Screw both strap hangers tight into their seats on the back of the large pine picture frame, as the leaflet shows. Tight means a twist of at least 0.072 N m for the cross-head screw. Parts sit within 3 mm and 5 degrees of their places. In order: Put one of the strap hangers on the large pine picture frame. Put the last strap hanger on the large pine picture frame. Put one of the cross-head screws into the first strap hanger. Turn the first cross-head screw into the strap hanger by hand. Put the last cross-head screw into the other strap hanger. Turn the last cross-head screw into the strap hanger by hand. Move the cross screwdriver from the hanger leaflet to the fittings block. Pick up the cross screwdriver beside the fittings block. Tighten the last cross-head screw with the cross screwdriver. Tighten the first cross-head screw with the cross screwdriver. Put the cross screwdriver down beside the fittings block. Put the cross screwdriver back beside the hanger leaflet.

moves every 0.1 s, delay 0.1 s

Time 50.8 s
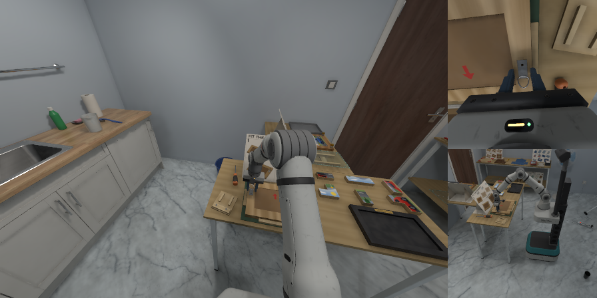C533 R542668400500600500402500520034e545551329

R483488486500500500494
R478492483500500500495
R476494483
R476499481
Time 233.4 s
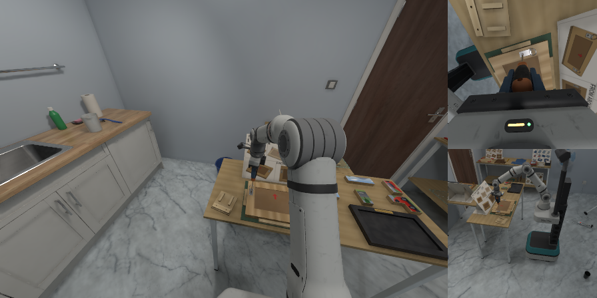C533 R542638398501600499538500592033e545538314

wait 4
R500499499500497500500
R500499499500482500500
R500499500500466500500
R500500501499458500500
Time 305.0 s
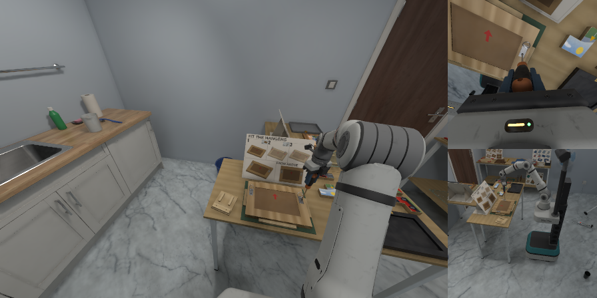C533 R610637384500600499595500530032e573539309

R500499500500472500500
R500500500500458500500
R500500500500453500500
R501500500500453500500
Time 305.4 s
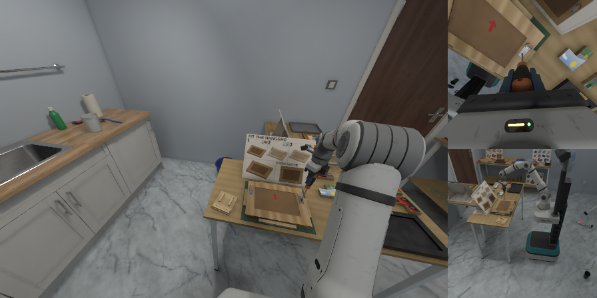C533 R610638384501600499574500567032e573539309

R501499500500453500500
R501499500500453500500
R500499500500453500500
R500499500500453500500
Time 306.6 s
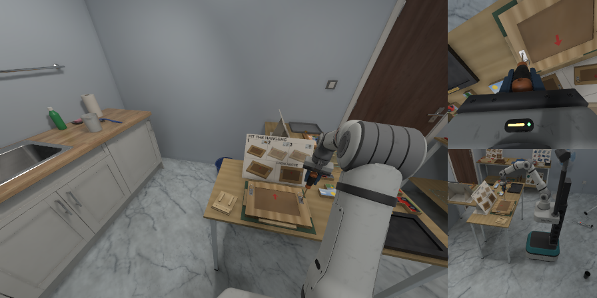C533 R610638385500600501406500535032e573539309

R500499500500453500500
R500499498501453500500
R500499498501453500500
R500499500500453500500
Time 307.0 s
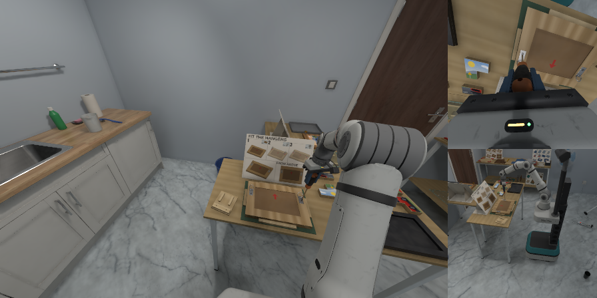C533 R610638384499600501405500468032e573539308

R499500500500453499500
R499501500500453499500
R500500500500453500500
R500499500500453500500
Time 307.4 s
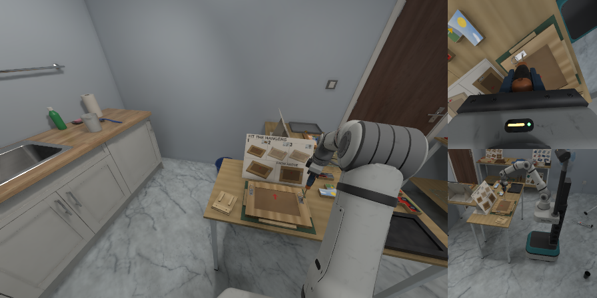C533 R610638384499600501447500415032e573539309

R500500500500453500500
R499499500500453500500
R500499500500453500500
R500500500500463500500
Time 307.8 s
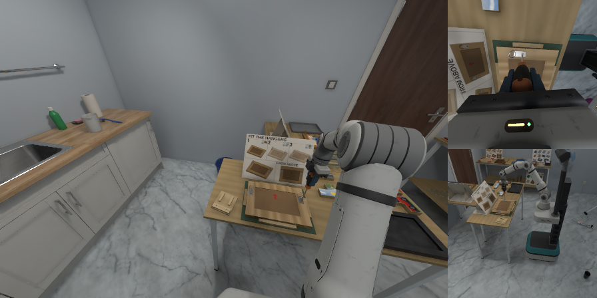C533 R610637384499600500512500401032e573539309

R500500500500481500500
hold
hold
hold
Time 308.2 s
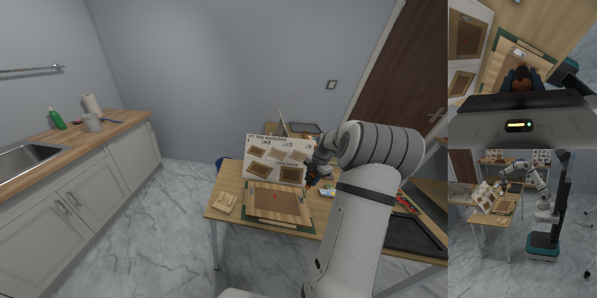C533 R610638384499600500537500407032e573539309

hold
R499499499
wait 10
R500501499
R500502499
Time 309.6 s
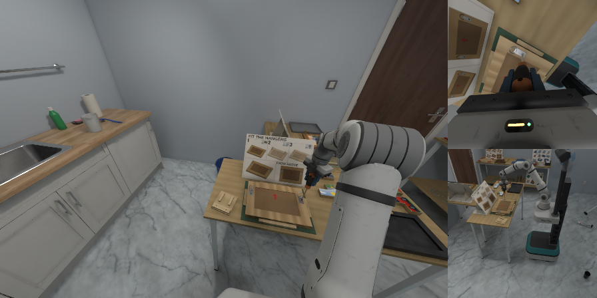C533 R610638384499600500536500407032e573539309

R500502500
R500502500
R500502500
R500503500
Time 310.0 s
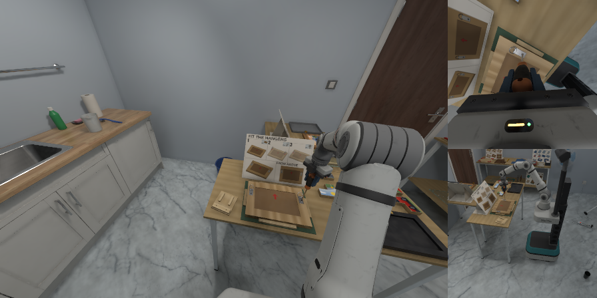C533 R610639384499600500536500407032e573539309

R500503500
hold
hold
hold
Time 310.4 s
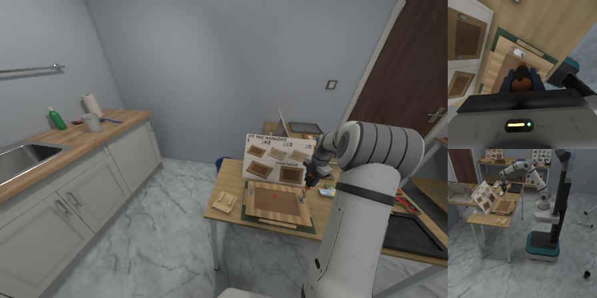C533 R610639384499600500536500407032e574539310

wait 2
R500503500
R500504500
hold
R500504500500506500500
R500504500500518500500
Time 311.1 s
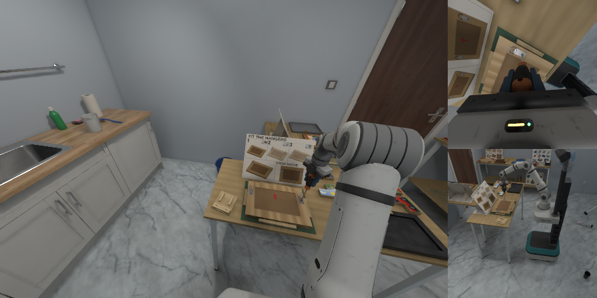C533 R610639384499600500536500407032e574539310

R500504500500527500500
R500504500500530500500
R500504500500530500500
R501504500500530501500
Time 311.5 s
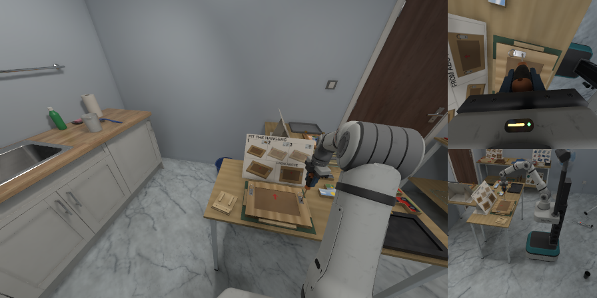C533 R610639384499600500499500400032e574539310

R501504500500530501500
R500504500500531500500
R500504499500531500500
R500504499500530500500
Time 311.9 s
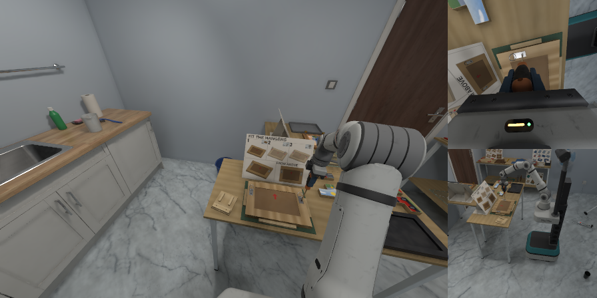C533 R610639384499600501457501410032e574539309

R500504501499530500500
R500504501499530500500
R500504500500530500500
R500504500500531500500
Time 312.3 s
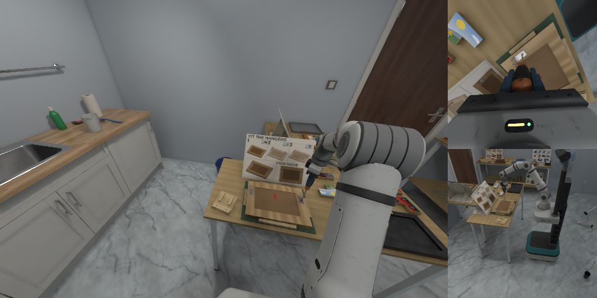C533 R610639384499600501424500436032e573539309

R500504500500531500500
R501504499500530501500
R501504500500530501500
R500504499500531500500
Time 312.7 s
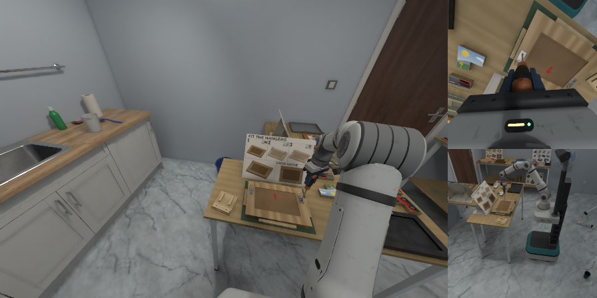C533 R610639385499600502402500479032e573539309

R500504501499531500500
R500504499500530500500
R499504499500530500500
R500504499500530500500
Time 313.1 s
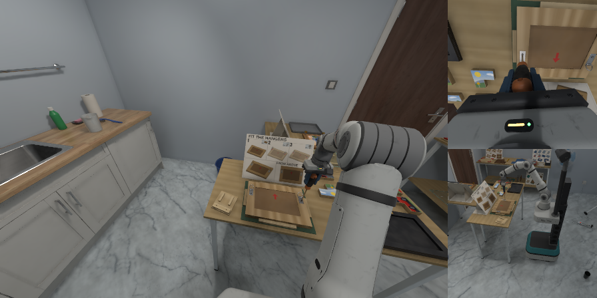C533 R610639384500600502401500517032e573539309

R501504501499530501500
R501504501499531501500
R500504501499531500500
R500504499500530500500
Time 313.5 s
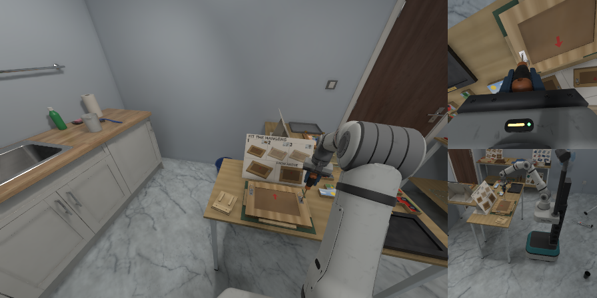C533 R610639385500600501418500557032e573539309

R500504499500530500500
R500504499500531500500
R500504501499531500500
R500504501499530500500
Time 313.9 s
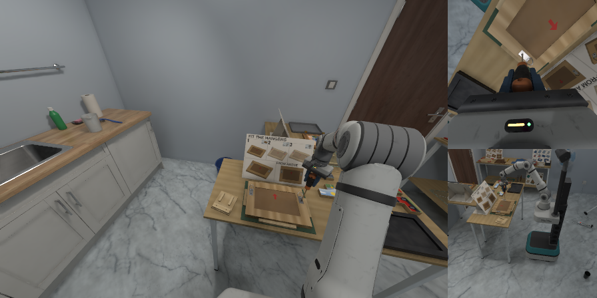C533 R610639385501600501450500587032e573539309

R500504499500530500500
R500504500500530500500
R500504500500531500500
R499504499500531500500
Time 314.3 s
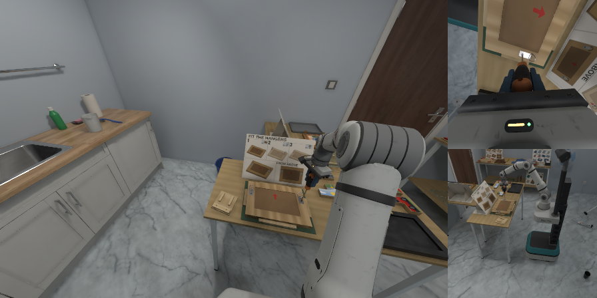C533 R610639385501600500491500600032e573539310

R500504499500530500500
R499504500500530500500
R501504501499530501500
R499504500500530500500
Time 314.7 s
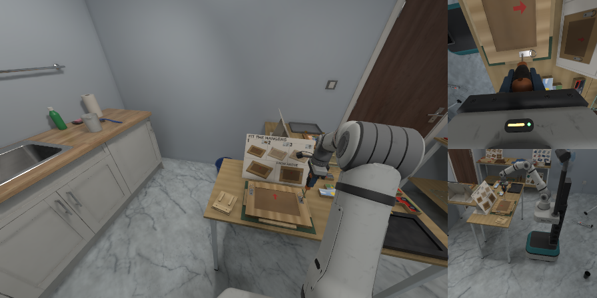C533 R610639384501600500534500594032e573539310

R499504500500531500500
R500504500500531500500
R501504500500530501500
R501504500500530501500
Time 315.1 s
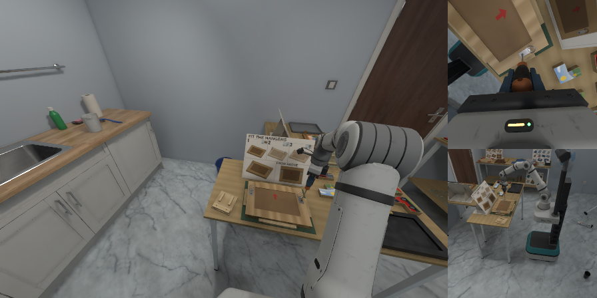C533 R610639384501600499570500571032e573539310

R499504500500530500500
R499504499500531500500
R500502500500523500500
R500499500
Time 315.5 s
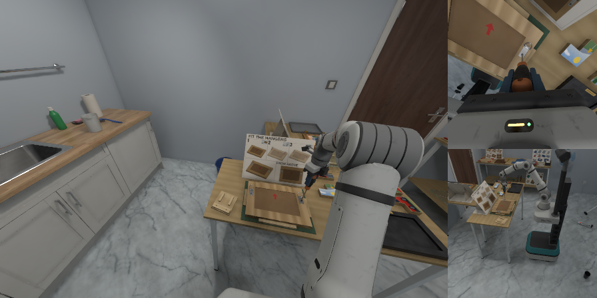C533 R610639384500600500593500536032e573539310

R500498501499499500500
R500498500500495500500
R500499500500496500500
R500498500
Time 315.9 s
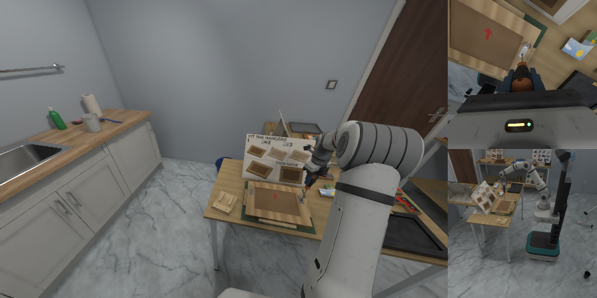C533 R610639384500600499593500536032e573539309

hold
R500497499
R500498499
hold
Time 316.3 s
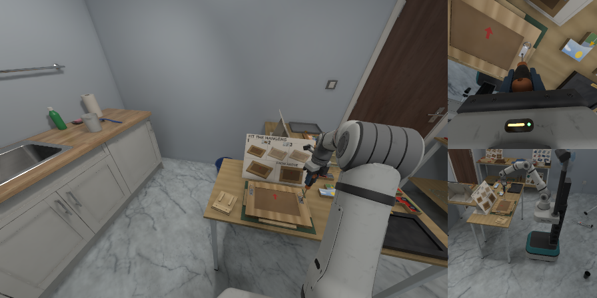C533 R610638384500600499593500537032e573539309

R500499500
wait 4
R500500500
hold
R500500500500490500500
R500500500500473500500
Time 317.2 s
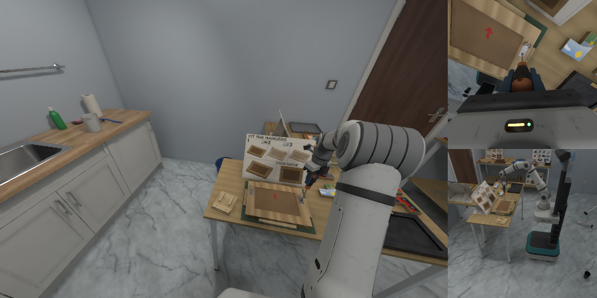C533 R610638384500600499593500538032e573539309

R500500500500461500500
R500499499500457500500
R500499499500456500500
R500499500500456500500
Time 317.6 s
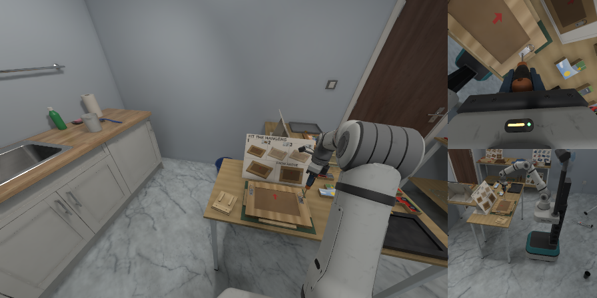C533 R610638384501600499559500581032e573539309

R500499500500456500500
R500499500500456500500
R500499500500456500500
R500500501500456500500
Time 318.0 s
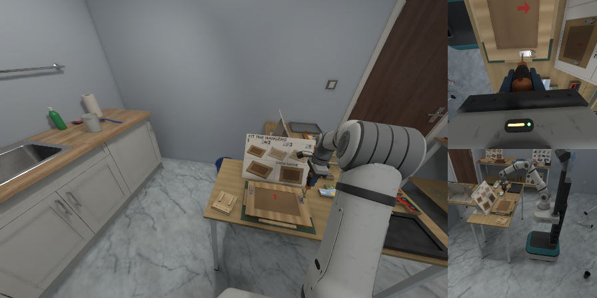C533 R610638384501600500499500600032e573539309

R500500501500456500500
R500499500500456500500
R500499500500456500500
R500499500500455500500
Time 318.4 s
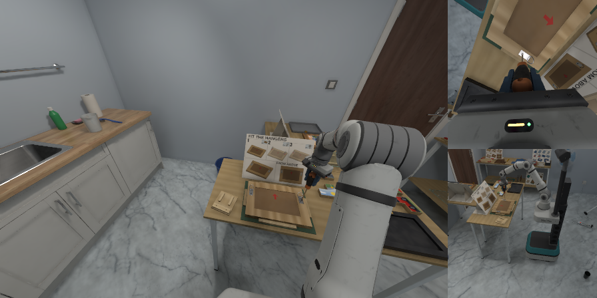C533 R610638385501600501440500580032e573539309

R500500500500455500500
R500500500500456500500
R500500499500456500500
R500499499500456500500
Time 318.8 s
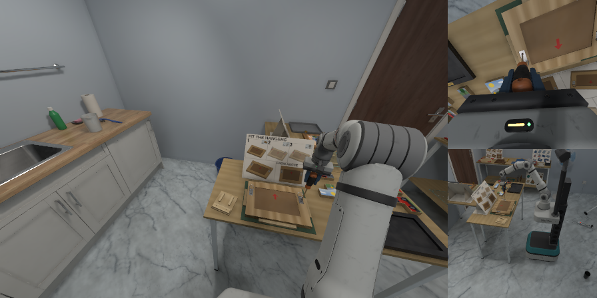C533 R610638385500600501404500527032e573539309

R500499500500456500500
R500499500500456500500
R500499500500465500500
R500499500500482500500
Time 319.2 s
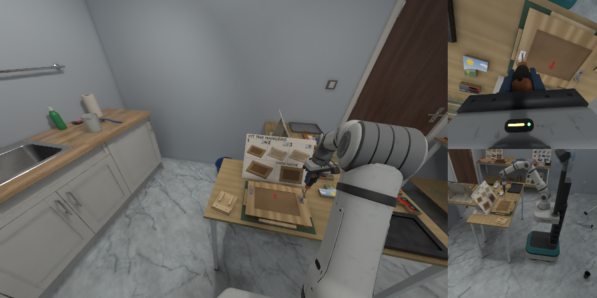C533 R610638384499600501406500465032e573539309

hold
hold
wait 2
R500500500
R500501500
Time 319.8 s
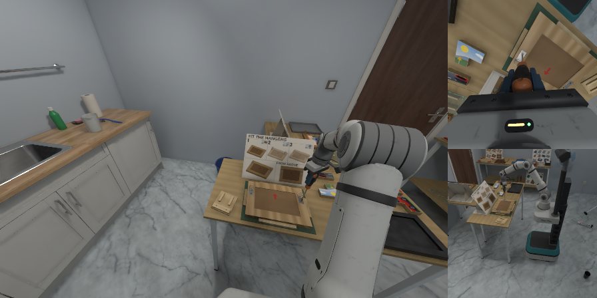C533 R610638384499600501410500457032e573539309

R500502500
R500503499
R500503499
R500502500
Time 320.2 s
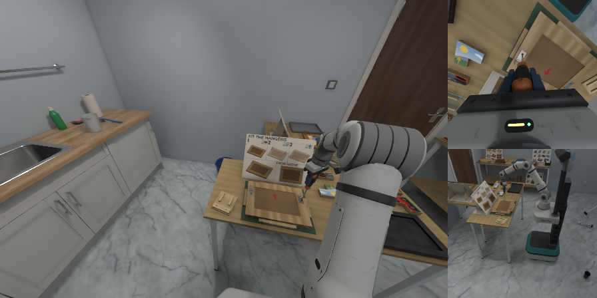C533 R610639384499600501410500457032e573539309

R500502500
hold
R500503500
hold
R500502500
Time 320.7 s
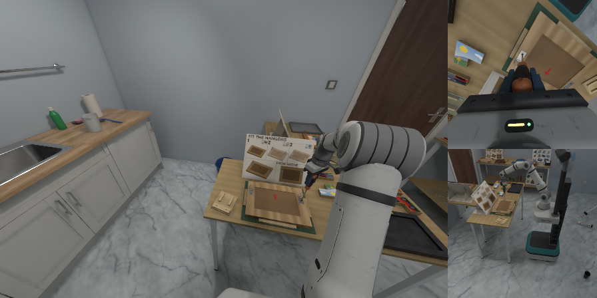C533 R610639385499600501410500457032e574539309

hold
R500502500
R500503500
hold
R500504500
R500504500500506500500
R500504500500517500500
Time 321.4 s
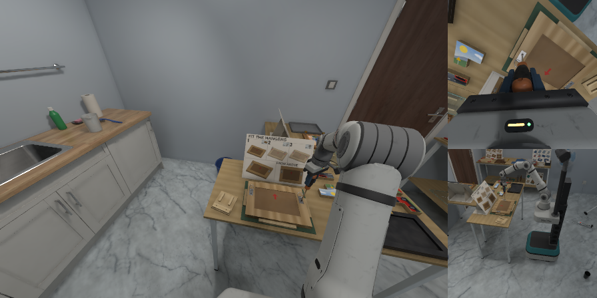C533 R610639385499600501409500458032e574539310

R500504500500525500500
R500504500500527500500
R500504500500528500500
R500504500500528500500
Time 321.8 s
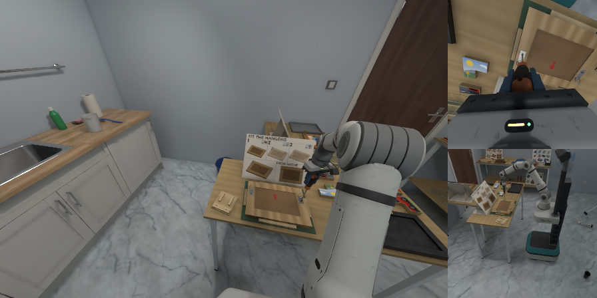C533 R610639385500600501400500491032e573539309

R500504500500528500500
R500504500500528500500
R500504500500528500500
R500505500500528500500
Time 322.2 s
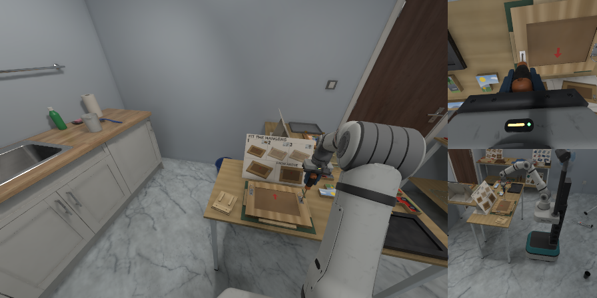C533 R610639385500600501405500530032e573539309

R500504500500528500500
R500504500500528500500
R500504500500528500500
R500504500500528500500
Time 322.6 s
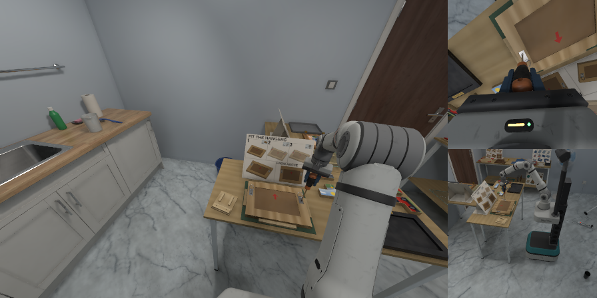C533 R610639385501600501427500569032e573539309

R500504500500528500500
R500504500500528500500
R500505500500529500500
R500504500500529500500
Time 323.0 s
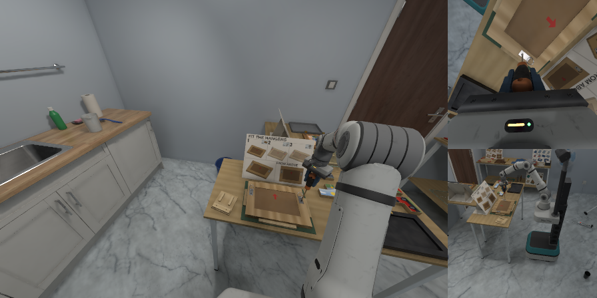C533 R610639385501600501455500589032e573539309

R500504500500528500500
R500504500500528500500
R500504500500528500500
R500504500500528500500
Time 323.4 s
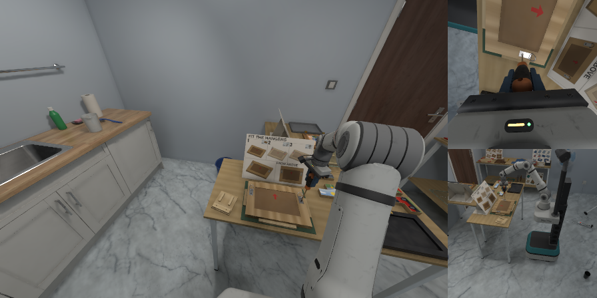C533 R610639385501600500494500600032e573539310

R499505500500528500500
R500504500500528500500
R499504500500528500500
R499504500500528500500
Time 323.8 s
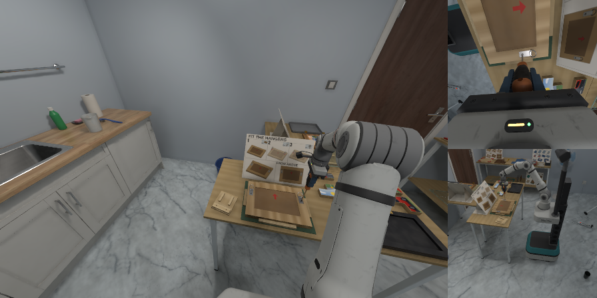C533 R610639385501600500534500594032e573539310

R499504500500528500500
R501504500500528501500
R501504500500528501500
R499505500500528500500
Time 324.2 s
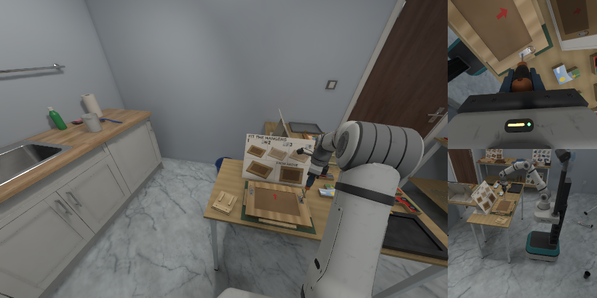C533 R610639384501600500568500574032e573539310

R499505499500528500500
R499504500500528500500
R501502500500521501500
R501499500
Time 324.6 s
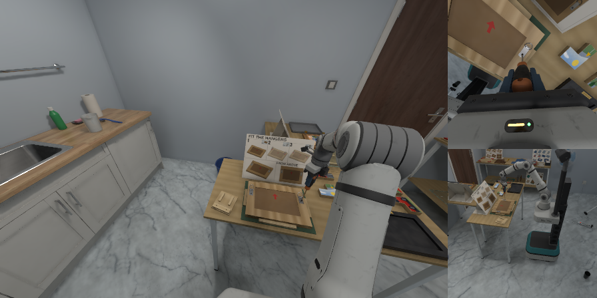C533 R610639384501600500591500542032e573539310

R500499499500500500500
R500499500500496500500
R500498501499496500500
hold
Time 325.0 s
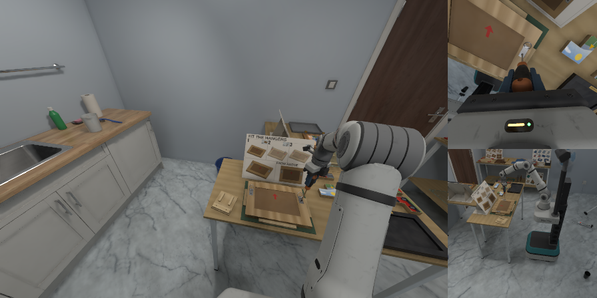C533 R610639384500600499591500542032e574539310

R500498500
R500497499
R500497500
hold
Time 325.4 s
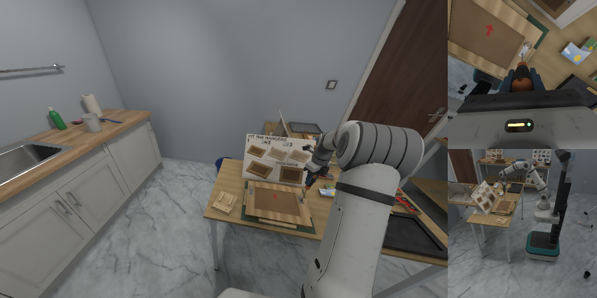C533 R610638384500600499590501543032e573539309

hold
hold
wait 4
R500499500500490500500
R500499498501473500500
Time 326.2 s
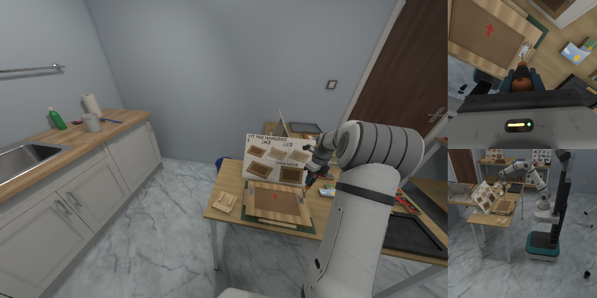C533 R610638384500600499588501547032e573539310

R500500498501461500500
R500500500500457500500
R501499501500456500500
R500499500500456500500
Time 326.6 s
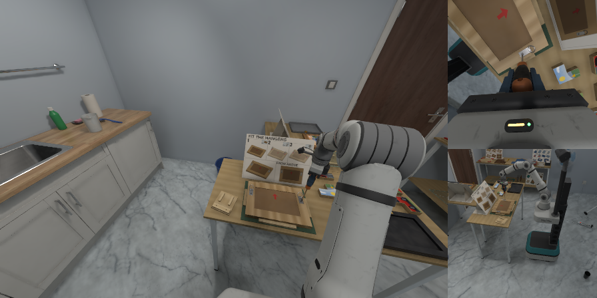C533 R611638384501600500539500592032e573539309

R500499499500456500500
R500499500500456500500
R500500501500456500500
R500500500500456500500
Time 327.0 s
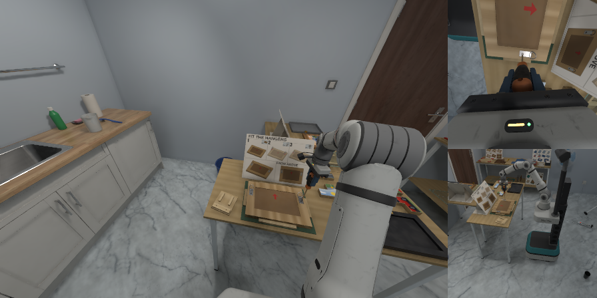C533 R610638384501600500485500599032e573539309

R500499500500456500500
R500499500500456500500
R500499499501456500500
R500499499501456500500
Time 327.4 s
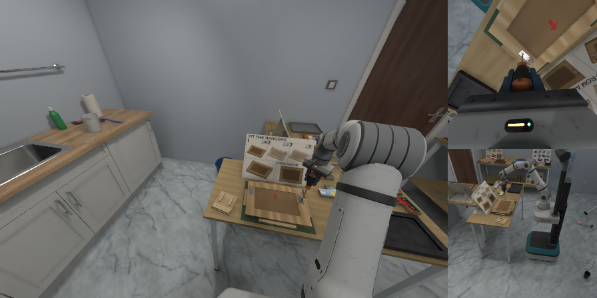C533 R610638384500600501429500570032e573539308

R500499500500455500500
R499500500500455499500
R500500501500456500500
R500499500500456500500
